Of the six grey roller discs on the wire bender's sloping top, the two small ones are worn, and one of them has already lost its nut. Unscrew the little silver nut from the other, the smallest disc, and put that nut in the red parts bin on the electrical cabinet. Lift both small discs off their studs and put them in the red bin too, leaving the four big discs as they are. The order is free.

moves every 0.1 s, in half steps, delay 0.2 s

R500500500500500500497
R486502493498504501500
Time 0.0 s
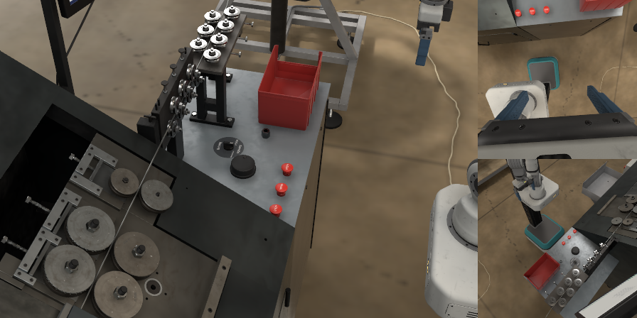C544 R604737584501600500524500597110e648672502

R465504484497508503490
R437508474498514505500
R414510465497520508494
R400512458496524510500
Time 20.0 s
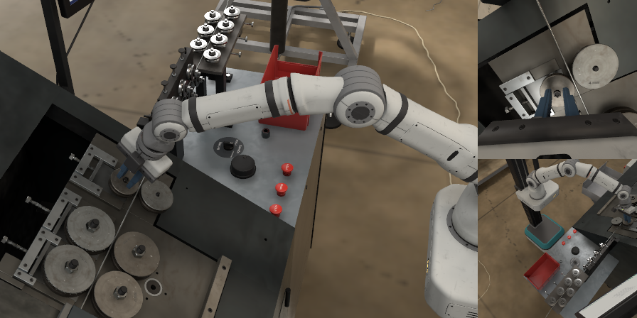C544 R437784524451586513570547447015e557716517

hold
hold
R500500500512478497500
R500500500534440492500
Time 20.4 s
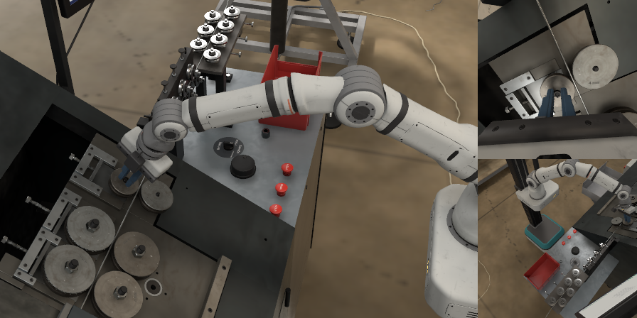C544 R437784524451586513570547446012e557716517

R500500500551412487504
R500500500557404485500
R500500500557402485500
R500500500555402486500
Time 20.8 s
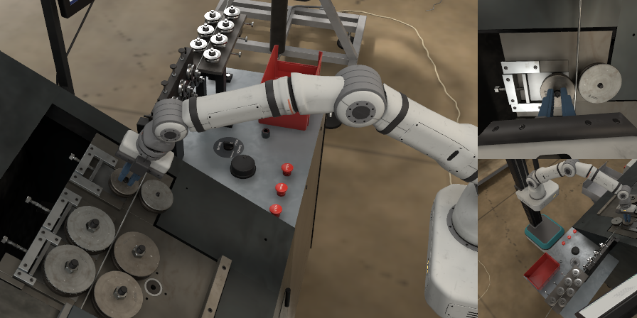C544 R437784524451586513587547517012e557716516

R500500500555402486500
R500500500557400485500
R500500500557400485500
R500500500557402485500
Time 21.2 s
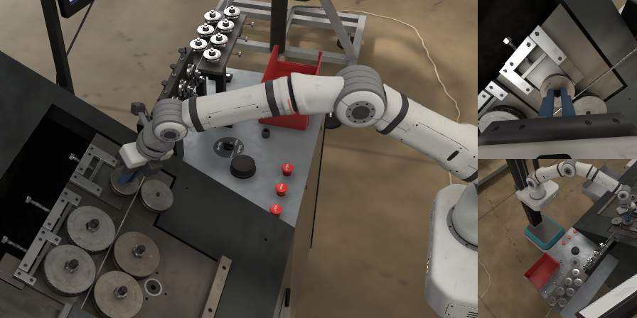C544 R437783524451586513552517584012e557716517

R502500499557402485500
R502500499557402485500
R502500499555402486500
R500500500555400486500
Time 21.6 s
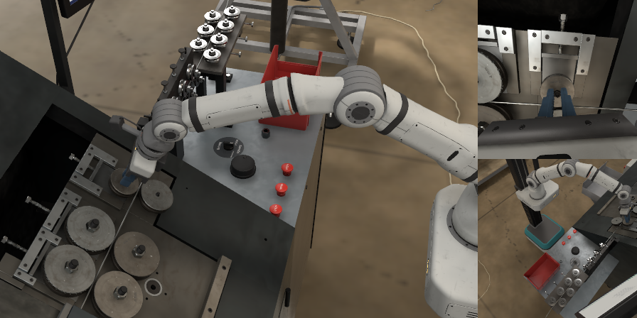C544 R437783524451586513484476596012e557716516

R501500502557400485500
R501500502557402487500
R501500502557402487500
R501500502557402485500
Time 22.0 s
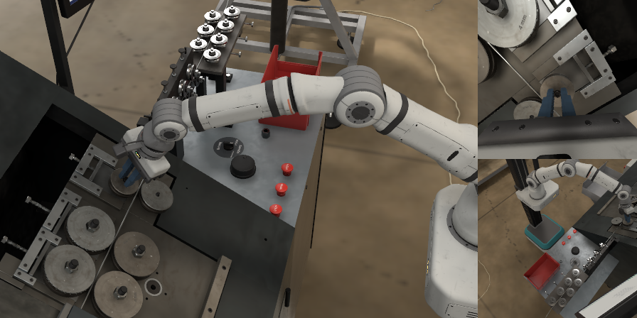C544 R437783524451586513426451545012e557716517

R501500502557402485500
R501500502557402485500
R501500502557400485500
R501500502557400485500
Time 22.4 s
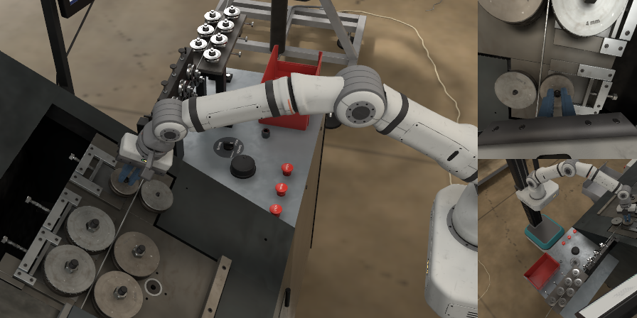C544 R437783524451586513414455475012e557716516

R501500502555402487500
R501500502555402487500
R500500500551410487500
R500500500541428489500
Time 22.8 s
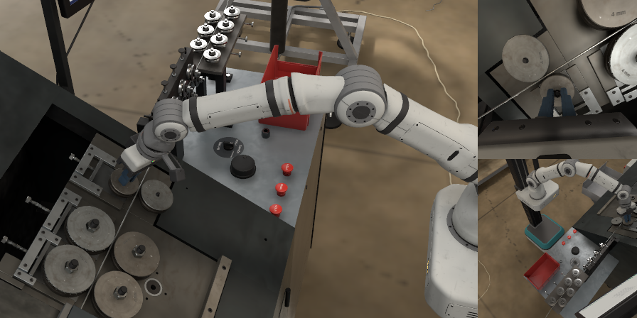C544 R437783524451586513462492408012e557716517

R500500500527452493500
hold
hold
R500500500500500500500
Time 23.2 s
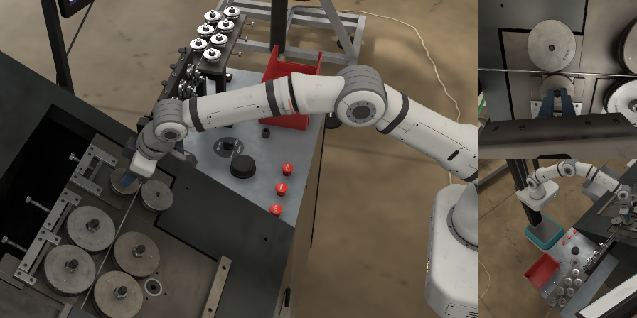C544 R437783524451586513489509401012e557716516

hold
R500500500500500500515
R500500500500500500508
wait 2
R500498500
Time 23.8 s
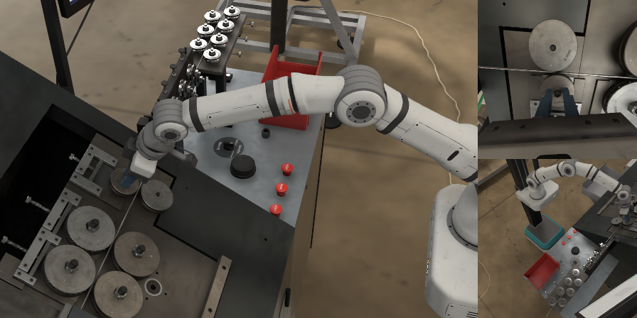C544 R437784524451586513489509401025e557716516

hold
R500500500488522503500
R500500500466560508500
R500500500449586513500
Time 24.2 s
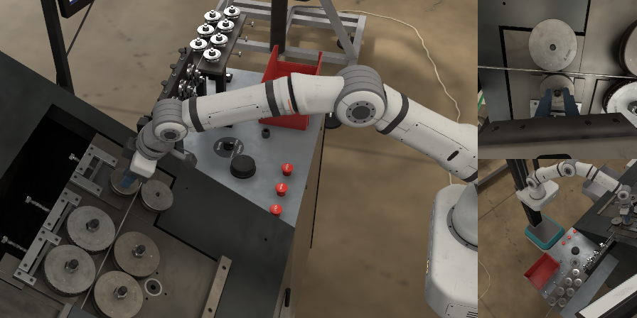C544 R437783524451586513478503402020e557716516

R500500500443596515500
R503498501443600515500
R502498499445600514500
R500498500445598514500
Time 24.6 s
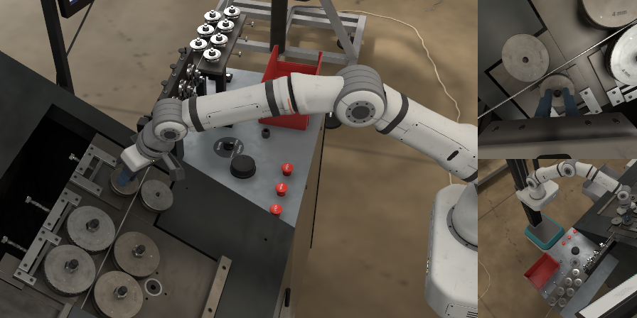C544 R437784524451586513428468438020e557716517

R500500500443598513500
R500500500443598513500
R500500500445598514500
R502500499445600514500
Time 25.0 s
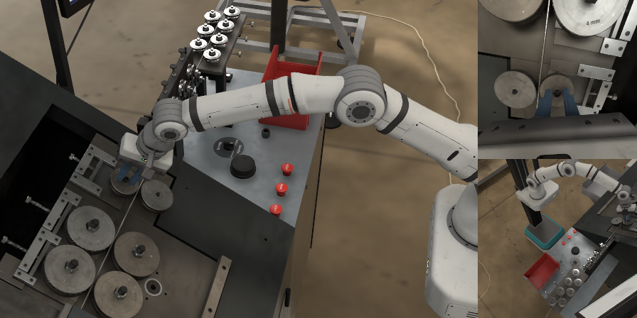C544 R437783524451586512415450515020e557716517

R502500499443600513500
R500498500443598513500
R500498500443598515500
R500500500443598515500
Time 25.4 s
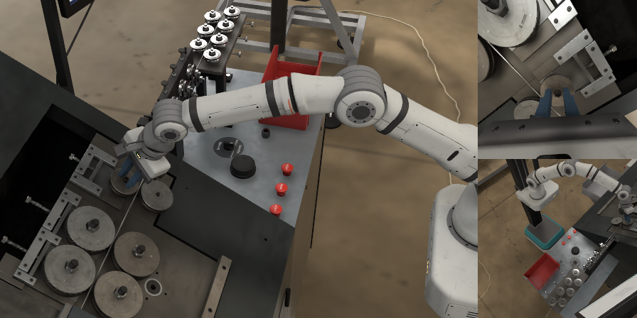C544 R437783524451586513465468588020e557716517

R502500499445598514500
R501500502445600513500
R500498500443600513500
R500498500443598515500
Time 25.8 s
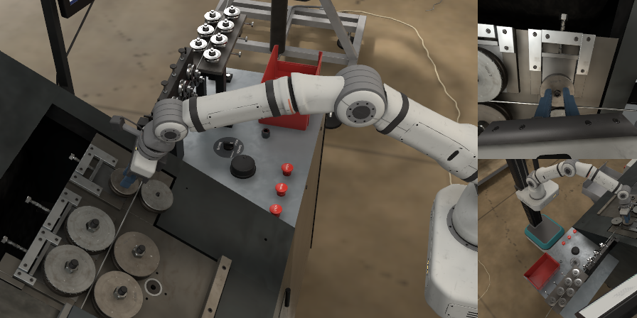C544 R437783524452587513536506593020e557716516

R502498499443598515500
R502500499443598515500
R500500500445598514500
R500500500445598514500
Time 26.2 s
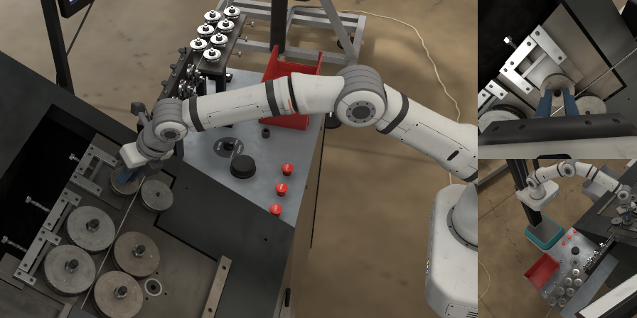C544 R437783524451586513583542537020e557716517

R500498500443600515500
R500498500449590513500
R500498500459572511500
R500502500473546507500
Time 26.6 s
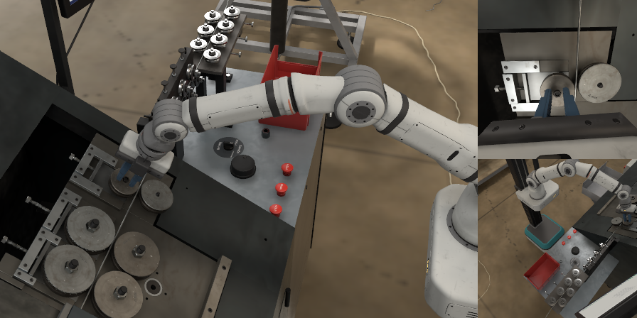C544 R437783524451586513578550462020e557716516

R502500499486522504500
hold
hold
R500500500502498499487
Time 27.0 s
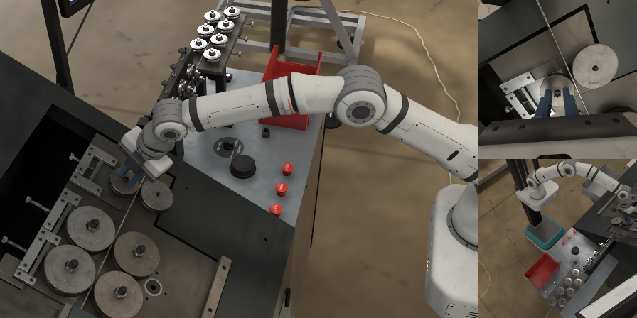C544 R437783524451586513570547446020e557716517

hold
R500500500500500500500
hold
hold
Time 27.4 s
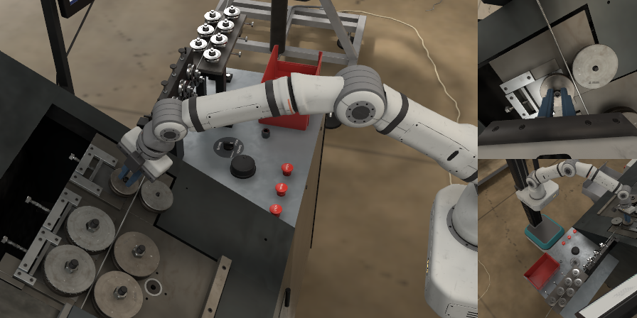C544 R437783524451586513570547446012e557716516

hold
R500500500512478497500
R500500500534440492504
R500500500551412487500
R500500500557404485500
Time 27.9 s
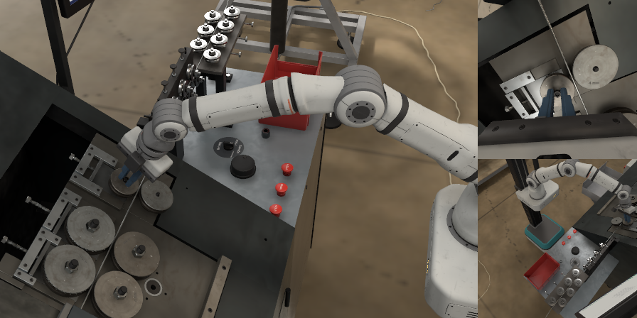C544 R437783524451586513576549458012e557716517

R500500500555402486500
R500500500555400486500
R500500500557400485500
R500500500557402485500
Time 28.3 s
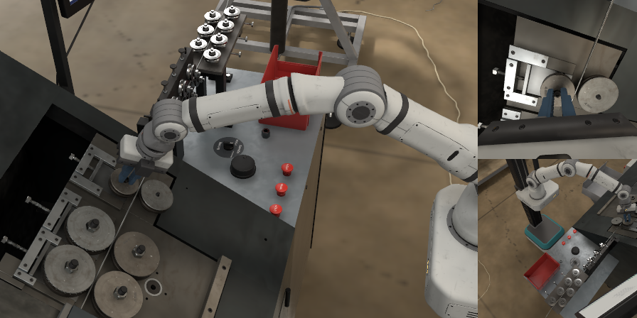C544 R437783524451586513580539546012e557716517

R500500500557402485500
R500500500557402485500
R500500500557402485500
R500500500555400486500
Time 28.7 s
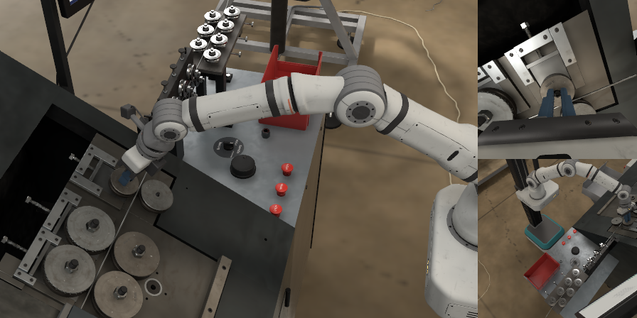C544 R437783524451586513528501596012e557716516

R500500500555400486500
R500500500557402487500
R500500500557402487500
R500500500557400485500
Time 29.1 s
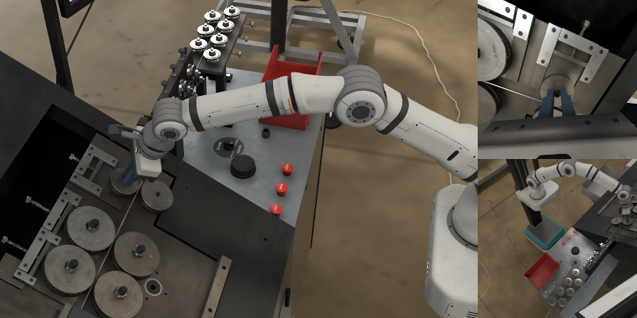C544 R437783524451586513458464583012e557716516

R500500500557402485500
R500500500555402486500
R500500500555402486500
R500500500557400485500
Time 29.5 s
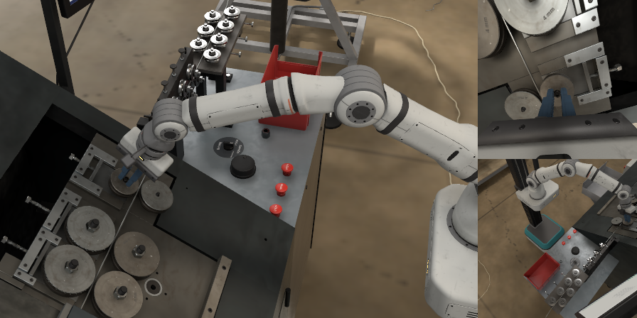C544 R437783524451586513418449526012e557716516

R500500500557400487500
R500500500555402487500
R500500500555402486500
R500500500557402485500
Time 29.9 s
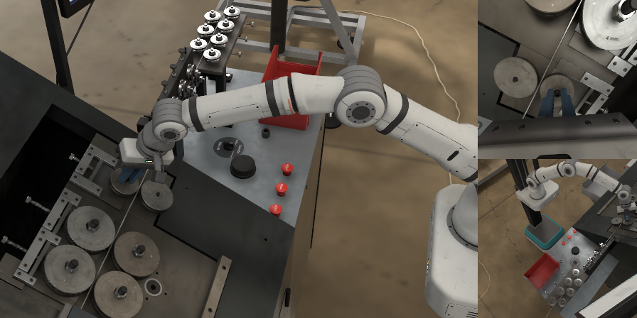C544 R437783524451586513423465446012e557716516

R500500500551410487500
R500498500541426489500
R500498500527452493500
R500500500512478497500
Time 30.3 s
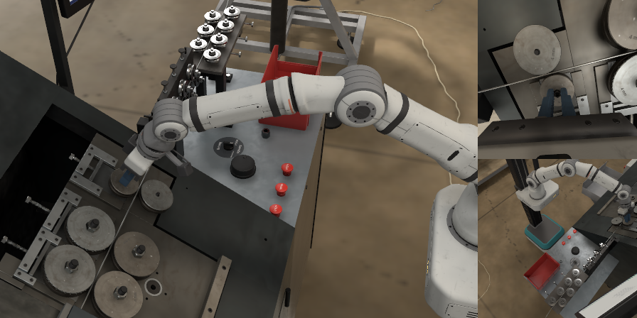C544 R437783524451586513475500403012e557716516

hold
R500500500500500500500
hold
hold
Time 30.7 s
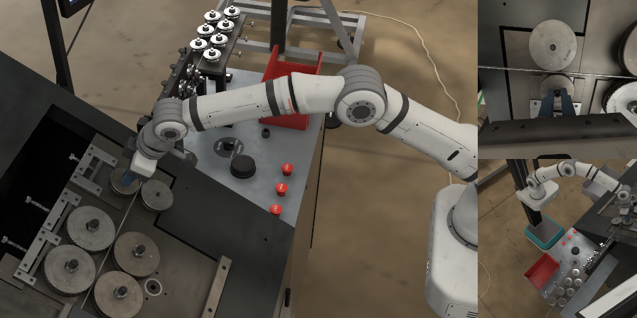C544 R437783524451586513490509401012e557716517

R500500500500500500515
R500500500500500500508
hold
hold
R500498500488522503500
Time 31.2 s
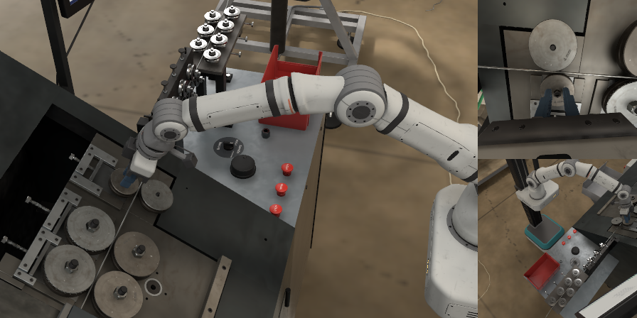C544 R437783524451586513490509401020e557716516

R500498500467560510500
R502500499449588513500
R502500499443598515500
R501498502445598514500
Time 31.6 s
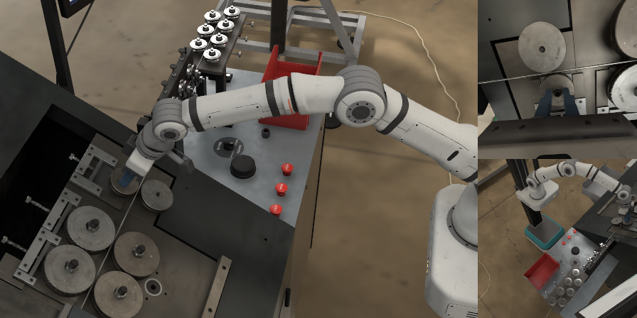C544 R437783524451586513447482417020e557716516

R500498500445598514500
R500500500443598513500
R502500499443598513500
R501498502443600515500
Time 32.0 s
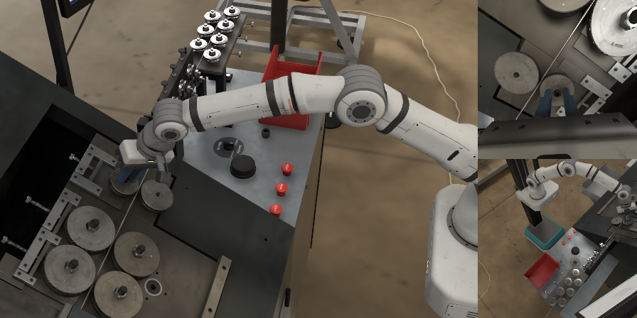C544 R437783524451586512413453484020e557716516

R500498500445600514500
R500500500445598513500
R500500500443598513500
R500500500443600515500
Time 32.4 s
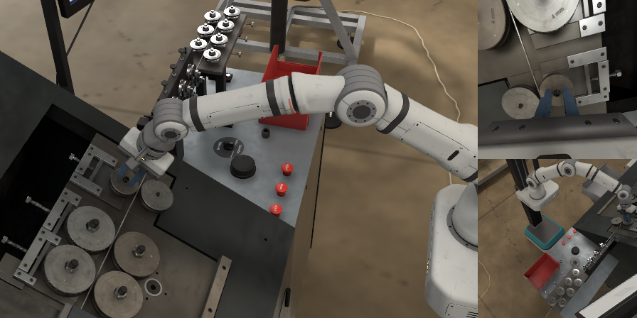C544 R437783524451587513436455562020e557716516

R502498499445600514500
R502500499445598514500
R500500500443598515500
R500500500443598515500
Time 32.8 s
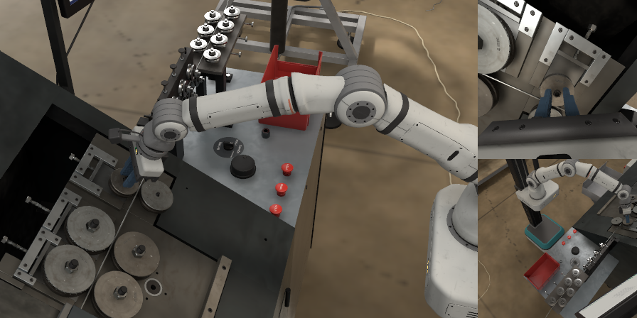C544 R437783524451586513501485599020e557716516

R500498500443598515500
R502498499443598513500
R502498499443598513500
R500500500443600515500
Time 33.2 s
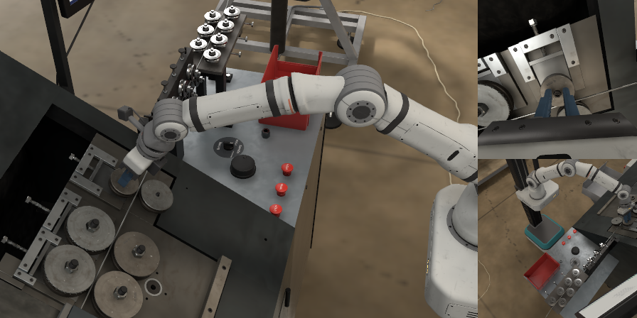C544 R437783524451586513565526571020e557716516

R500500500445600514500
R500500500445598514500
R500500500443598515500
R502500499449588513500
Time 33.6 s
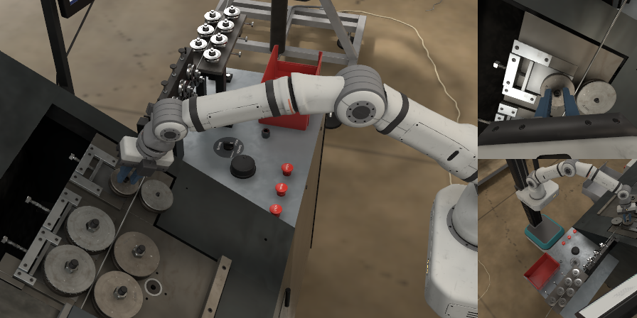C544 R437783524451586513587548507020e557716516

R502498499459572511500
R500498500473548507500
R500500500486522504500
hold
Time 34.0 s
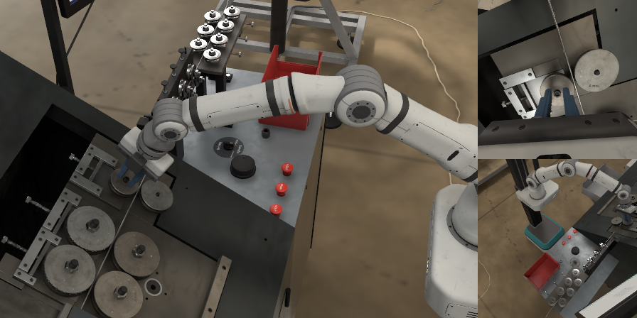C544 R437783524451586513571548449020e557716516

hold
R500498500502500499487
hold
hold
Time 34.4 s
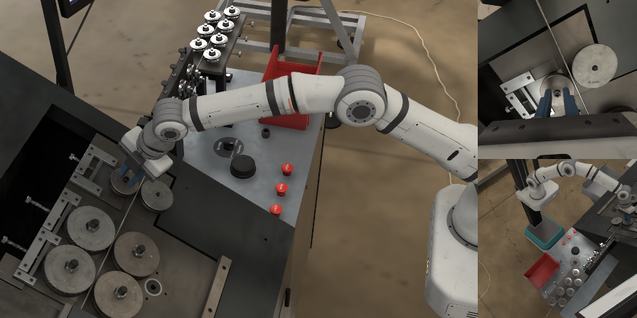C544 R437783524451586513570547446020e557716516

hold
hold
hold
R500500500512478497500
R500500500534440492504
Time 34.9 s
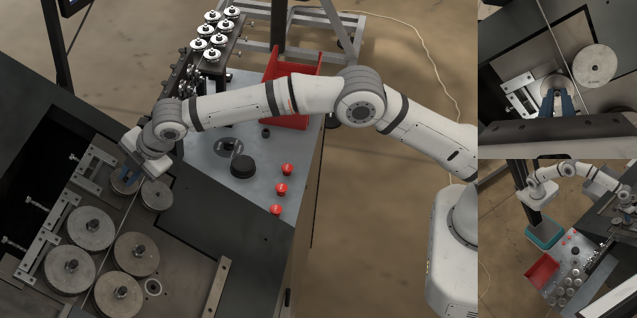C544 R437783524452586513571548448012e557716516

R500500500549412488500
R500500500555402486500
R500500500557402485500
R500500500557402485500
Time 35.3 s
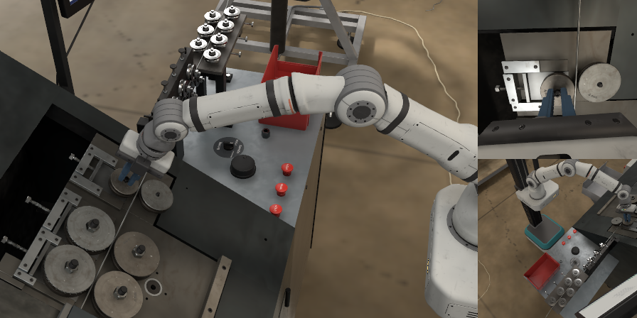C544 R437783524451586513587547517012e557716516

R500500500557400485500
R500500500555400486500
R500500500555402486500
R500500500557402485500
